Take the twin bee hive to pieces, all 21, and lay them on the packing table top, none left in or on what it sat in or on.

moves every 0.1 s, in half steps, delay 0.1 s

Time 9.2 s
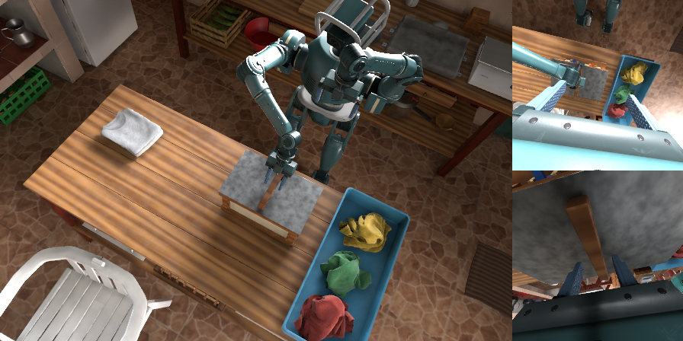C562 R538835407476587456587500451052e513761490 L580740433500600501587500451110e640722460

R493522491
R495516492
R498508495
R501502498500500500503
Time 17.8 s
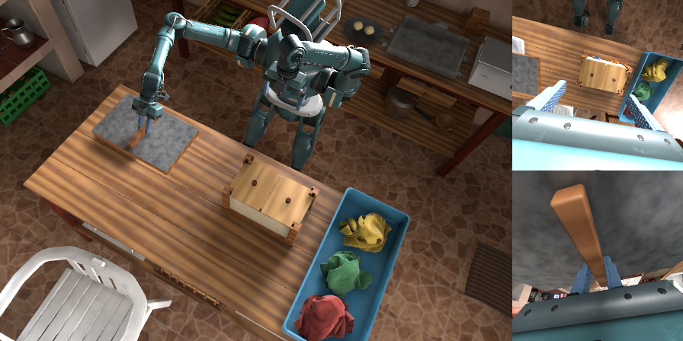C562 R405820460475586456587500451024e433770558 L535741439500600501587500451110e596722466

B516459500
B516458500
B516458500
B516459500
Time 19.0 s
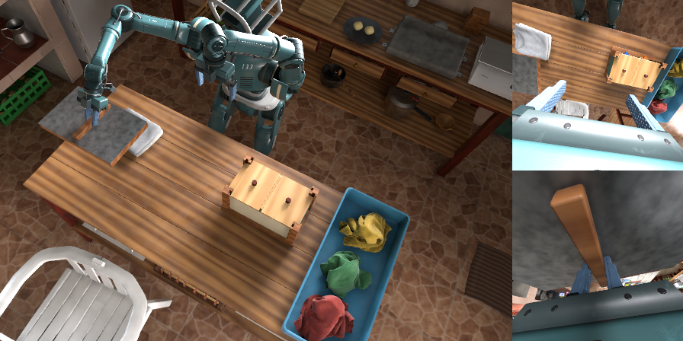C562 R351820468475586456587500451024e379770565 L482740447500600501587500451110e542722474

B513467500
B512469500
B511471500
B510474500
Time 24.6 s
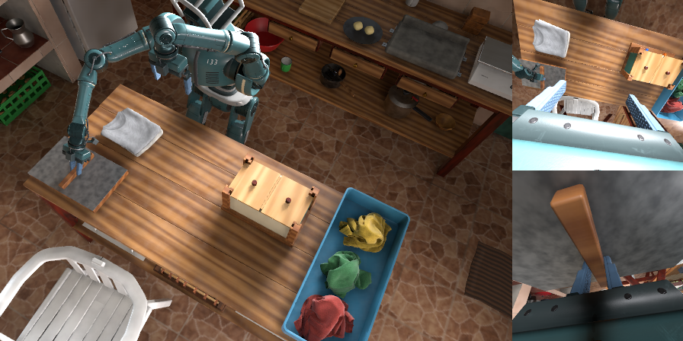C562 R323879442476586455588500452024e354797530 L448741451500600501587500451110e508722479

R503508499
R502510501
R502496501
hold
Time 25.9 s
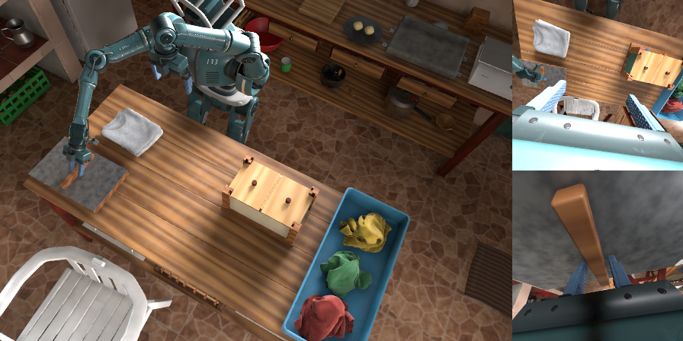C562 R323879441475586455588500452044e354797530 L449740451500600501587500451110e508722479

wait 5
R500502500
hold
hold
R503486503
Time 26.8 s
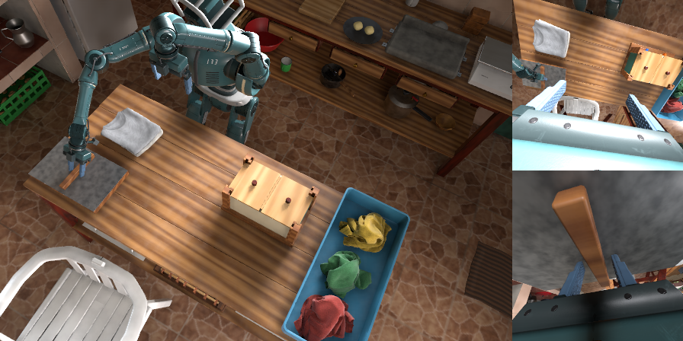C562 R323880441475586456588500452050e354798530 L449740451500600501587500451110e508722479

R503468508
R506450513
R510442514
R514438520
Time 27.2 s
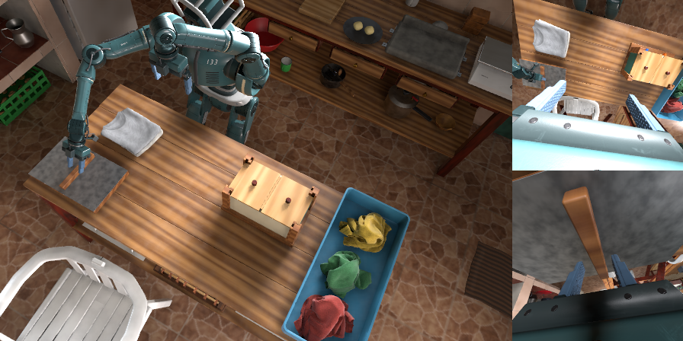C562 R324872443475586455588500452050e352793533 L449740451500600501587500451110e508722479

R519440529503498499500
R528442539506496496500
R537444548508496495500
R546448558510494495500
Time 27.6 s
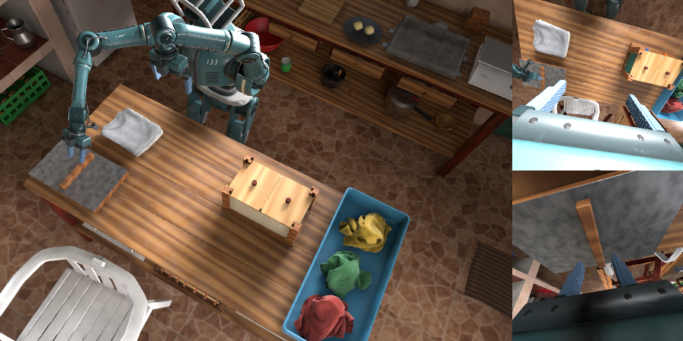C562 R330858451478588458589500453050e348782544 L449740451500600501587500451110e508722479

R552452565512492496500e490458554
R552454565512494496500
R550454564513494494500e491480557
R550454566513492494500
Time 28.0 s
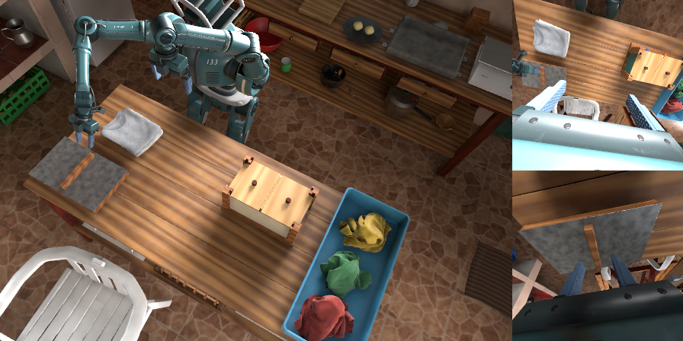C562 R340850463481591463590501457050e347776553 L449740451500600501587500451110e508722479

R552454567513492494500
R554452566512492496500
R555452564512494496500
R553452563513494494500
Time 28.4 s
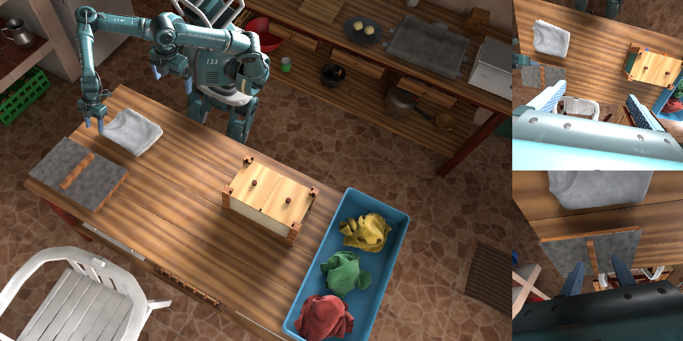C562 R350840477486594469593502462050e345773564 L449740451500600501587500451110e508722479

R551454562513494494500
R552454567513492494500
R553454569513492494500
R553452568513492494500
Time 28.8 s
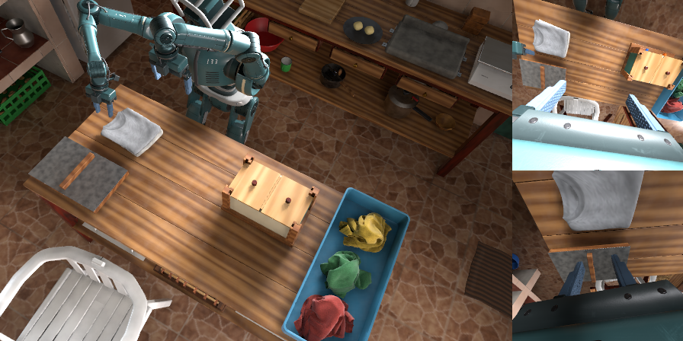C562 R361830490490597477594501467050e346772573 L449740451500600501587500451110e508722479

R552452565513494494500
R552452565513494494500
R550454564513492494500
R546458558510492495500e507490522
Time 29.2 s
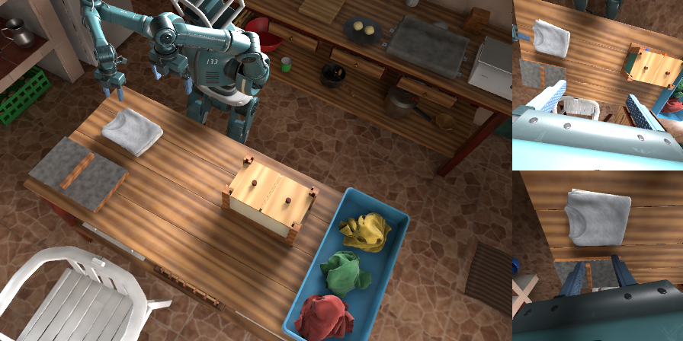C562 R372820504495599484596501471050e347772581 L449740451500600501587500451110e508722479

R540464552510494495500
R532472540508496497500
R523480528508498497500
R513488516
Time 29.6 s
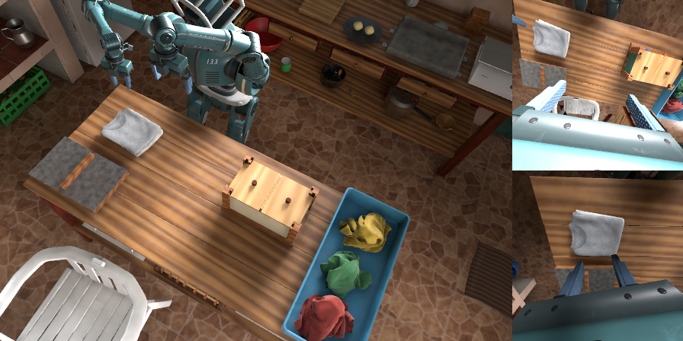C562 R380813513497599489597500475050e348770585 L449740451500600501587500451110e509722479

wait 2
R500500500
hold
B500502500
B500504500
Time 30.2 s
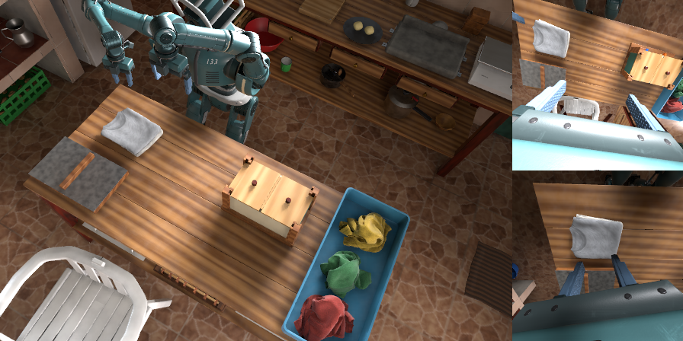C562 R381812515498600491597500475050e348770585 L449740451500600501587500451110e509722479

B500508500
B500511500
B501514500
B501517500
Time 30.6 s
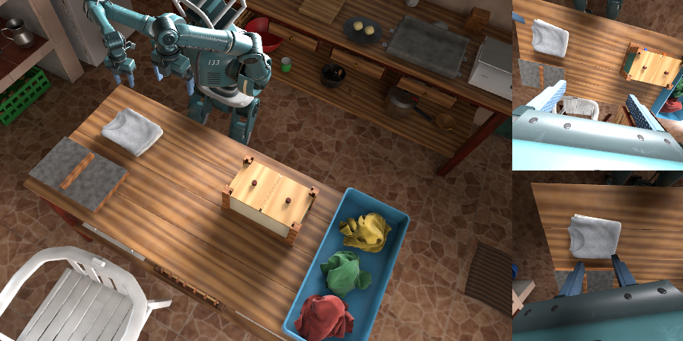C562 R383812513498600491597500475050e350770583 L451740450500600501587500451110e511722477

B501521500
B501524500
B501526501
B501528501
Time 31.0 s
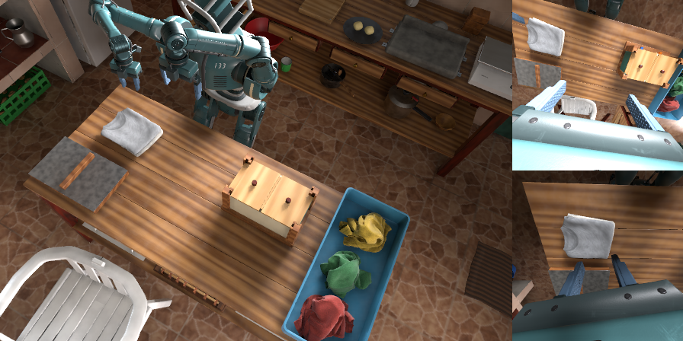C562 R390812509498600491597500475050e357770579 L458740446500600501587500451110e518722473

B501530500
B501532500
B501535500
B501537501
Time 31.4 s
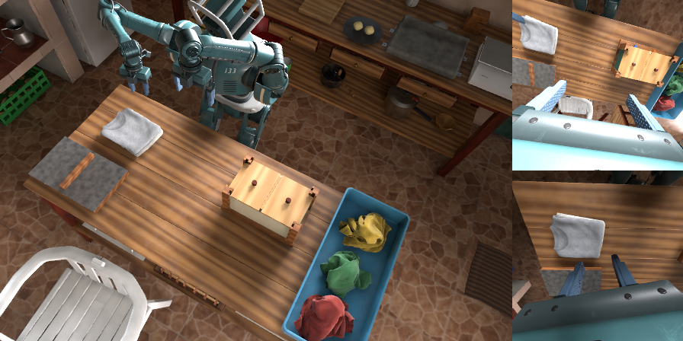C562 R401812502498600491597500475050e368770572 L469740439500600501587500451110e529722466

B501538501
B501538501
B501539500
B502540500
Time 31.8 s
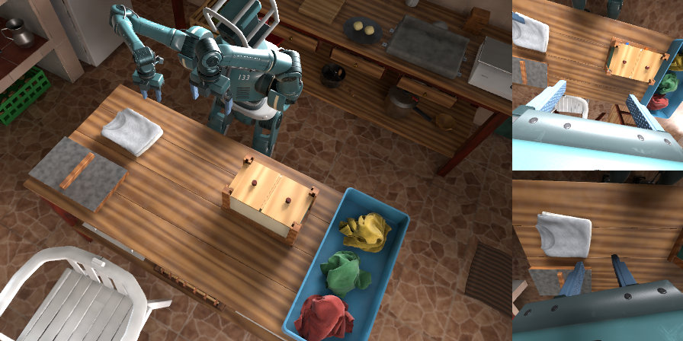C562 R415812494498600491597500475050e381770564 L483740431500600501587500451110e542722458

B502541500
B502542501
B501541501
B501541500
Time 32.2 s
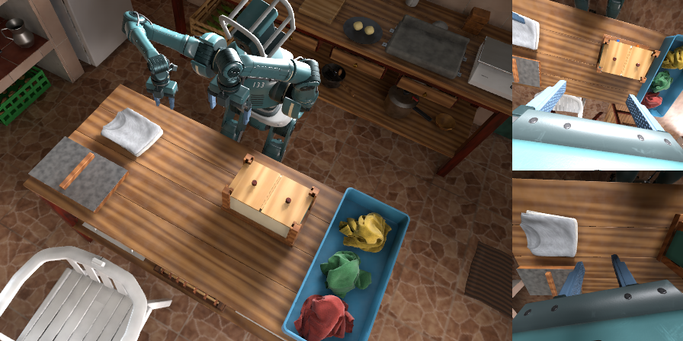C562 R431812484498600491597500476050e400770553 L499740421500600501587500451110e561722447

B501540500
B501539500
B501538501
B502537501
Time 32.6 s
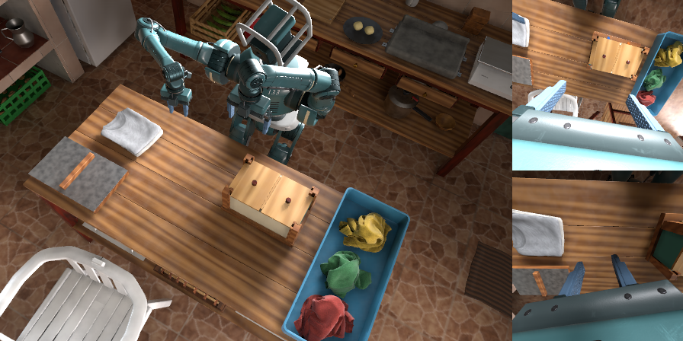C562 R444812476498600491597500476050e410770546 L512740413500600501587500451110e572722441

B502535501
B501533500
B501530500
B501528500
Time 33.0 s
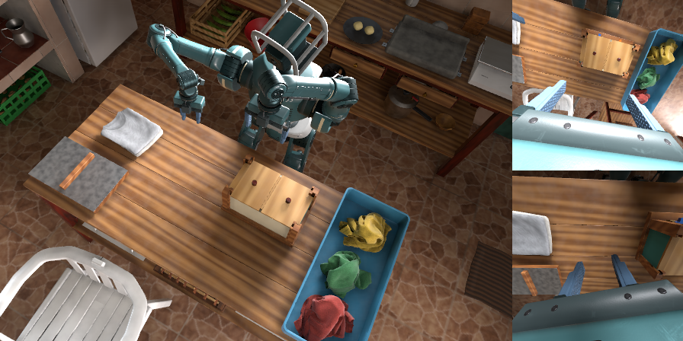C562 R456812468498600491597500476050e423770538 L525741405500600501588500452110e584722433

B501526500
B501524500
B501521501
B500518501
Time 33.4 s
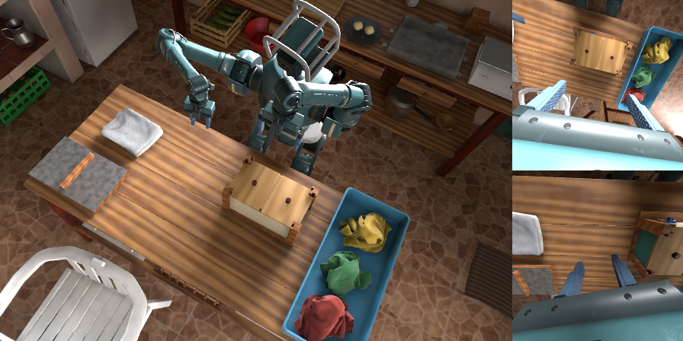C562 R466812463498600491597500476050e432770533 L534740400500600501588500452110e594722428

B500515500
B500512500
B501508500
B500505500
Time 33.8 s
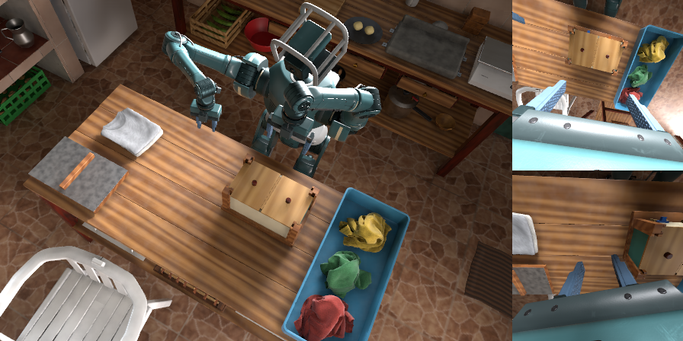C562 R472812459498600491597500476050e438770529 L540740397500600501588500452110e600722424

hold
hold
hold
hold
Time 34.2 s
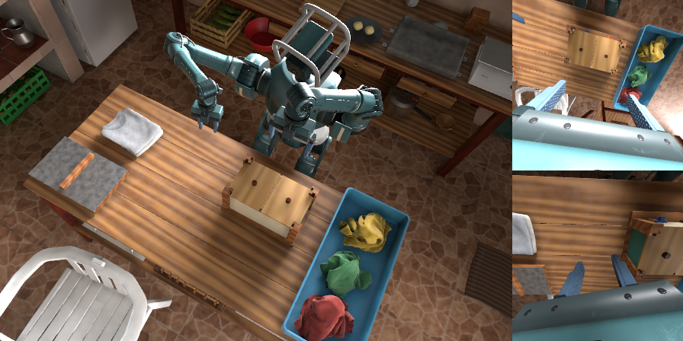C562 R473812459498600491597500476050e439770529 L541740396500600501588500452110e601722424

hold
hold
L504524500497500501496
L508550501494500504490e556502483
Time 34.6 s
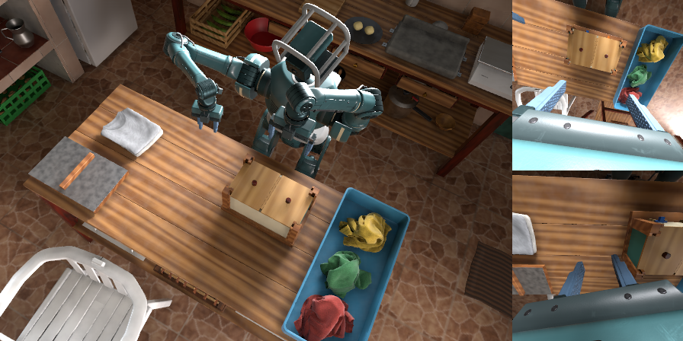C562 R473812459498600491597500476050e439770529 L541740396500600501588500452110e601722424

L515574501492500505500
L515586501489500506494
L513594501489500506500e566520467
L514592503489500506494e560532456
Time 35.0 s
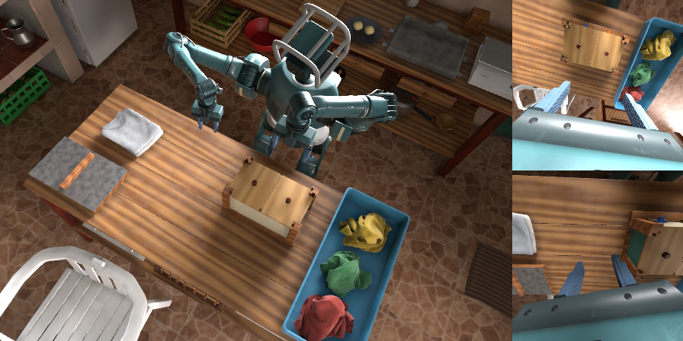C562 R473812459498600491597500476050e439770529 L543755396497600495588500452094e614722420

L516592502489500506500e554538454
L518592505489502506494
L516590504489502506500
L516588504489500506494
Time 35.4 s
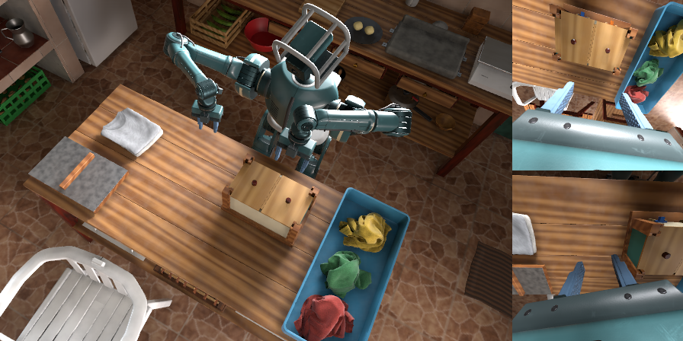C562 R473812459498600491597500476050e439770529 L546774397492599486587500451082e625729412

L514592503489500506500e530532473
L514594503489500506494
L514594503489500506500
L514590503489500506494
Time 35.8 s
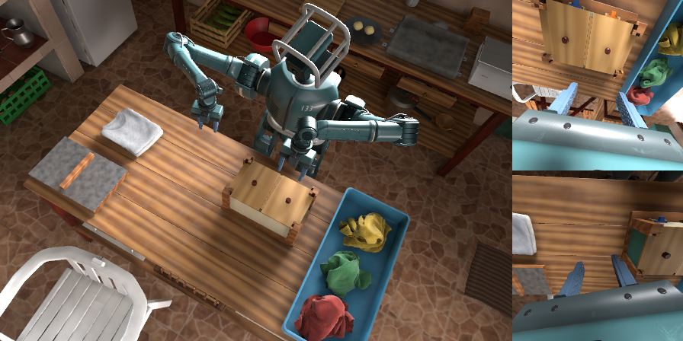C562 R473812459498600491597500476050e439770529 L550796397487597477587500451070e633736406

L515590506489500506500
L517592506489500506494e501512487
L515592506487500506500
L515590506488502504495
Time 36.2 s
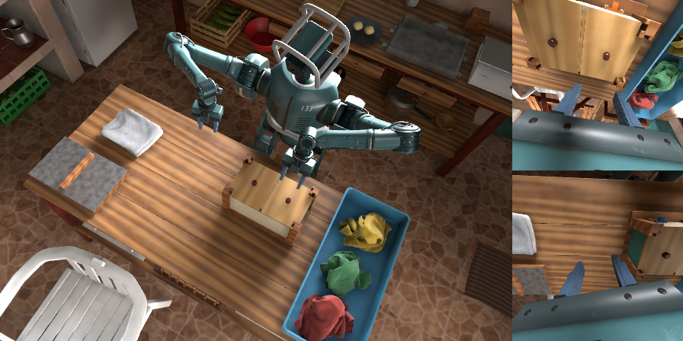C562 R473812459498600491597500476050e439770529 L553815398483594469587500451058e632739403

L513582505490502505500e483526472
L512570502492500505497e486540465
L508558501493500506500e490548460
L506542500494500504500e494546466
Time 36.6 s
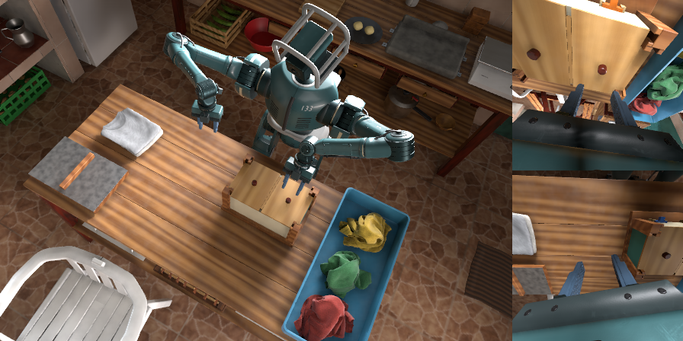C562 R473812459498600491597500476050e439770529 L555831399479590463587500451050e629746396

L504522501
L502508501
hold
hold
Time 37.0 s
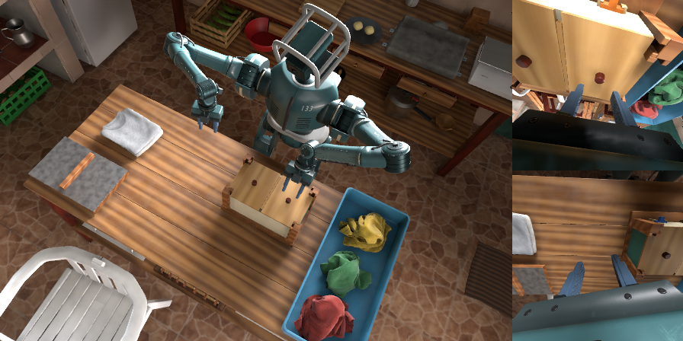C562 R473812459498600491597500476050e439770529 L556835399478589461587500451050e629750394

L500510496
L499520491500500500503
L496530488e493532480
L496534488500500500496e493544474
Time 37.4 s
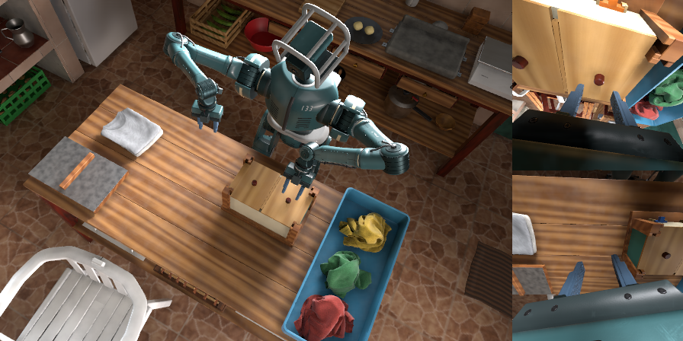C562 R473812459498600491597500476050e439770529 L556839398478589461587500451053e628753392

L495534490
L497532490
L497526492e494526489
L498520495
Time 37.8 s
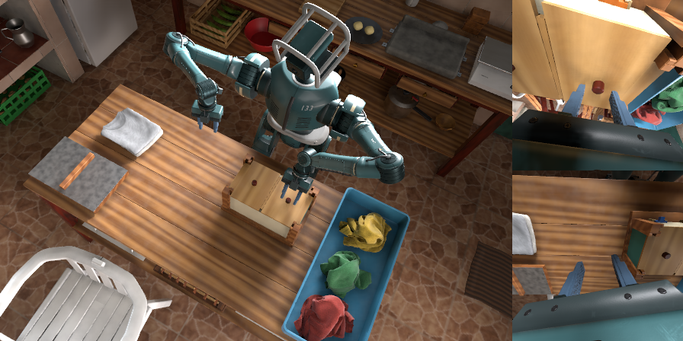C562 R473812459498600491597500476050e439769529 L555845396478589461587500451046e626758389

Le500518494
hold
L500500500
L500500500501498498500
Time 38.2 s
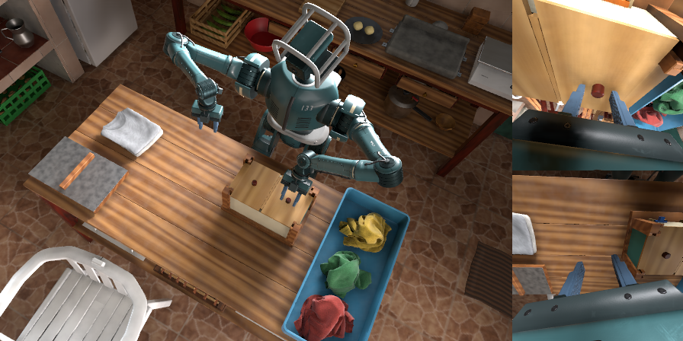C562 R473812459498600491597500476050e439770529 L555847395478589461587500451046e626762387

hold
L500500500500500500500
hold
hold
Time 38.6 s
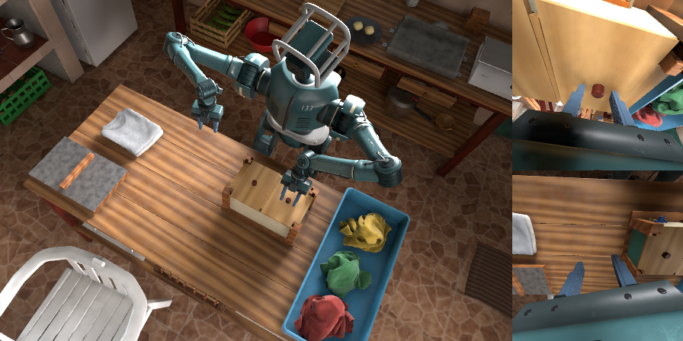C562 R473812459498600491597500476050e439770529 L555847395479590461587500451046e626762387

L500500500500500500460
L500500500500500500460
L500500500500500500460
L500500500500500500466
